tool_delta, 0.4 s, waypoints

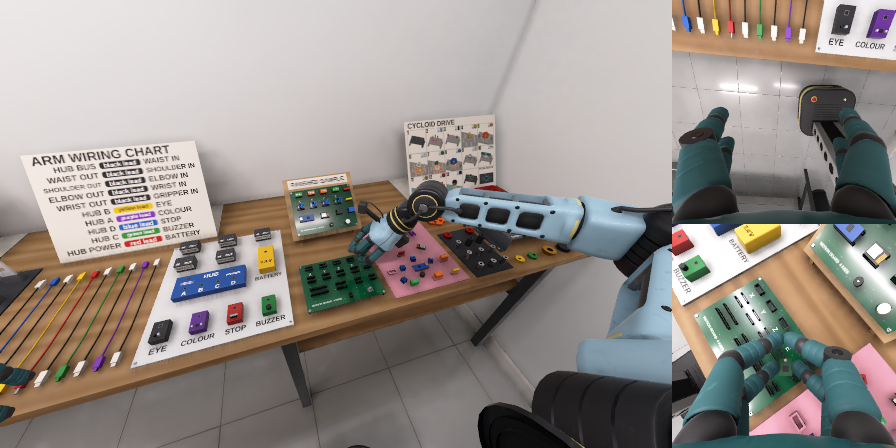R 58 420 403, -55 82 18, 30 0 95, 0, tips 19 -7 130, 19 7 130, -19 16 131, -19 -12 131. L -435 310 51, 0 100 0, 94 0 35, 112, tips 19 66 131, 19 -66 131, -19 -66 131, -19 66 131. Base. Camera 1301, 0 63 77, 100 0 0

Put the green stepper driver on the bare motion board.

R497485528537497447500t500502499i500497498m500493498r500505498 L500500500 B500500500
